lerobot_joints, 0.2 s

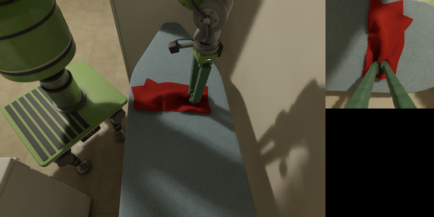R joints 70 67 61 0 53 -35, 318 -683 911, 0 0 -100, 57 82 0, 2. Torso joints 122. Camera -64 -894 1474, 39 38 -84, 69 -73 -1
{"j1.pos": 70.0, "j2.pos": 67.0, "j3.pos": 60.6, "j4.pos": -0.1, "j5.pos": 52.6, "j6.pos": -35.1, "grip.pos": 1, "t1.pos": 122.4}

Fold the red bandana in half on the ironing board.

{"j1.pos": 70.9, "j2.pos": 68.0, "j3.pos": 59.2, "j4.pos": 0.1, "j5.pos": 52.6, "j6.pos": -37.7, "grip.pos": 0, "t1.pos": 122.4}
